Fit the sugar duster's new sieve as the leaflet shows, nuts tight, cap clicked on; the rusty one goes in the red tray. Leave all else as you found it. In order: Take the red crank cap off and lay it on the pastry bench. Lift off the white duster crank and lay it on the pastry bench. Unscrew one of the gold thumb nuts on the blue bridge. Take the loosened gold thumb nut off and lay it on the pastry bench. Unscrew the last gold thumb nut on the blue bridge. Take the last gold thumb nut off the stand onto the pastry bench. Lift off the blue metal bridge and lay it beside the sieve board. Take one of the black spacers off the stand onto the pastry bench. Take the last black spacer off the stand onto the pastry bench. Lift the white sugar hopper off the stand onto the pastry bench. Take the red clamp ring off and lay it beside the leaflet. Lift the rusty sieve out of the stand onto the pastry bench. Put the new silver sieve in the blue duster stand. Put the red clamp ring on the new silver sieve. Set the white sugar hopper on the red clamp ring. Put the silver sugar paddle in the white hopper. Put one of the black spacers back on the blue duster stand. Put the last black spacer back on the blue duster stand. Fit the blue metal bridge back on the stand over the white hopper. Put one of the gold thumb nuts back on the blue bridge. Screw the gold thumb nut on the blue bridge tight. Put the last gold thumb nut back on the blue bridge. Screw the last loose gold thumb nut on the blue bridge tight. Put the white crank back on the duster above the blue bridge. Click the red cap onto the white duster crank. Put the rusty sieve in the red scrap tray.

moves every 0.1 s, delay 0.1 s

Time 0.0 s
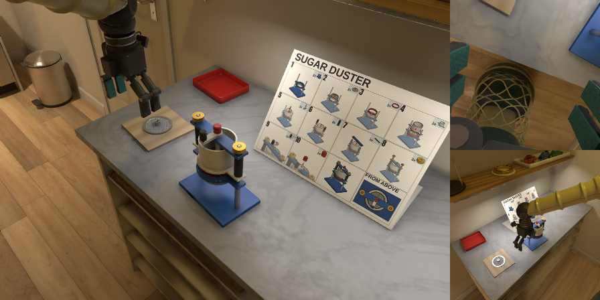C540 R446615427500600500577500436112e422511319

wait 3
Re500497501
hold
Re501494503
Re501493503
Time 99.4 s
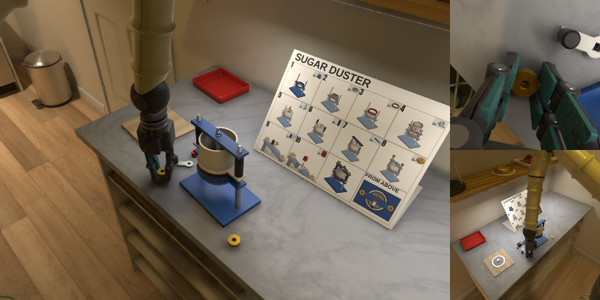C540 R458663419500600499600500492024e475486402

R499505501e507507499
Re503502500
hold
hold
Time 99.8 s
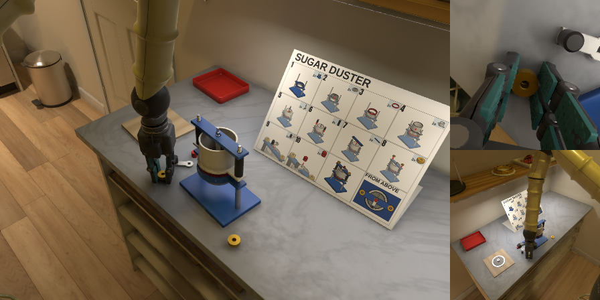C540 R458665420500600500600500491024e479490402

R501501500500500500520
hold
hold
hold
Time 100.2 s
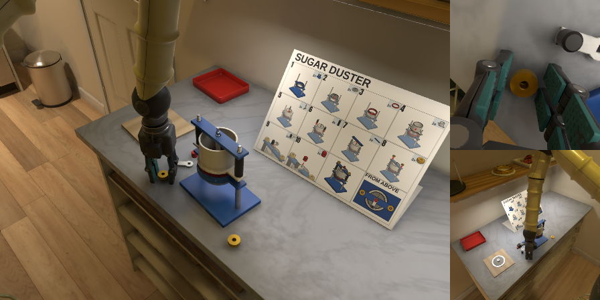C540 R459665420500600500600500490044e479490402

R500497499
R499488499
R499477500500499500500
R501466499500495500500e488468482
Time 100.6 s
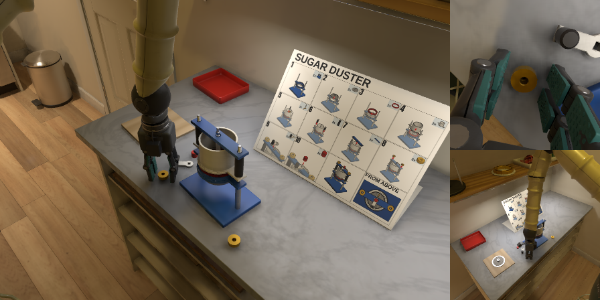C540 R459660420500600500600500491044e475484401

R502459498500491500500e514469460
R504455497500488500500e534474443
R507453497500486500500e539478436
R509452497499485500500e538482433
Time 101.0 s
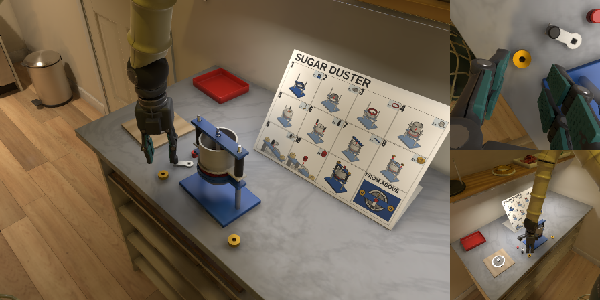C540 R460643419500600501600500505044e480474386

R511451497499485500500e535486432
R515453494499484500500e531490432
R520455491500484500500e528495432
R527460490500484500500e527500433
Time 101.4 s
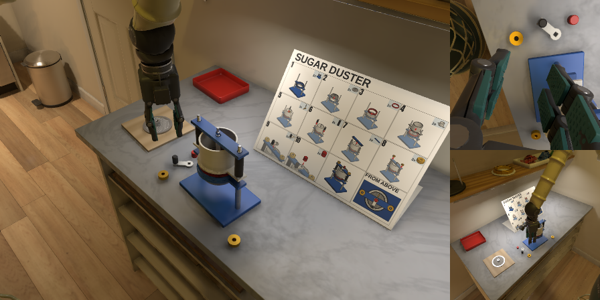C540 R467620416500600501595500531044e497467349

R532465489499484500500e525505437
R537473487499485500500e523511441
R541483484499485499500e521515447
R542496484499486499500e520518458
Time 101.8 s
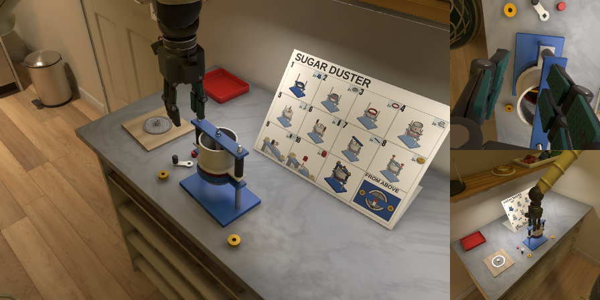C540 R480609411499600501587500550044e505469328

R540507485499488499500e517519470
R528515490499492499500e513516486
R516516495500495499500
R506511498500497499500
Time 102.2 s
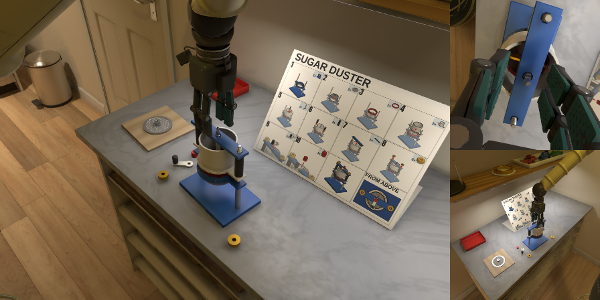C540 R495613405499600500578500563044e513479314

hold
hold
R500499500
R500501500
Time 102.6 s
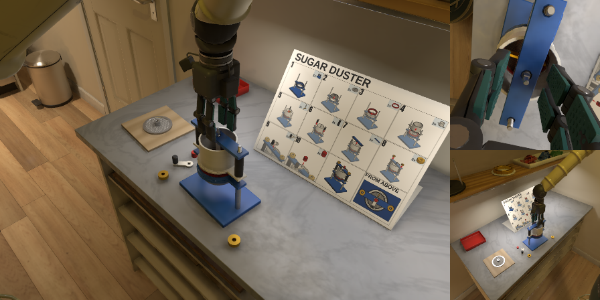C540 R496614405500600500577500564044e514479314

R501506500
R501511500
R500511500
R500508501
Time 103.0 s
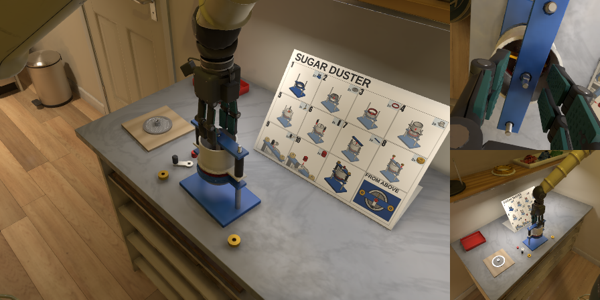C540 R496618405500600500577500564044e514480317

R499504500
hold
R499500500
hold
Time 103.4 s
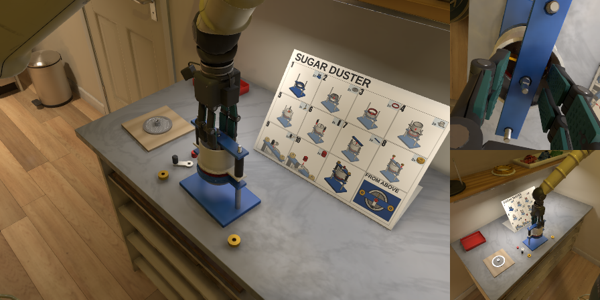C540 R496619405500600500577500564044e514480318

R500500500500500500477
hold
hold
hold
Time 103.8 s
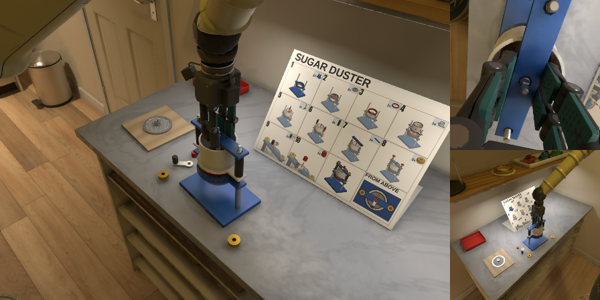C540 R496619405500600500577500564029e515480318

R499497500
R499491500
R499484500e497496491
R499479500e497495488
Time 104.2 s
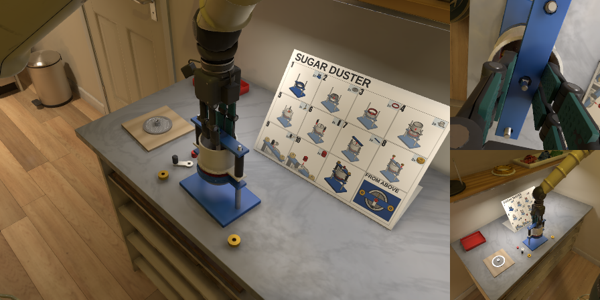C540 R496616405500600500577500564029e514479315

R499478500e496494488
R499486500e497496493
Re498499499
R500500501
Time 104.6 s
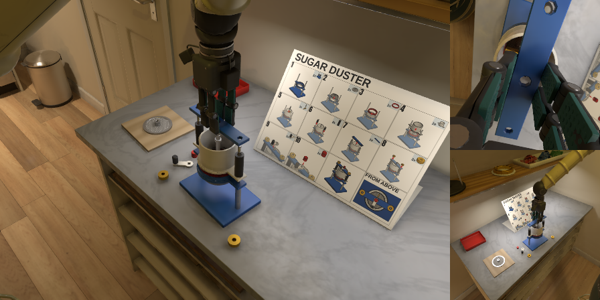C540 R496610405500600500577500564029e513477312

hold
hold
R498498500
R491491504
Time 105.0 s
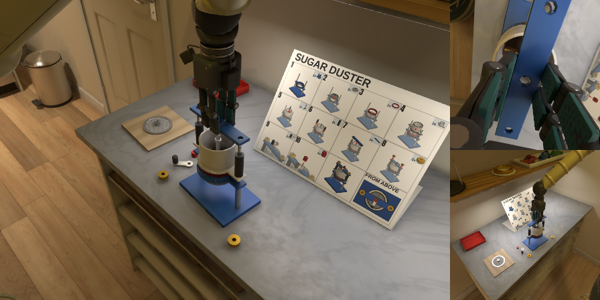C540 R496610405500600500577500564029e512477312

R483486508e494492507
R470491516e492490523
R459501523e489489541
R455510525e486491551
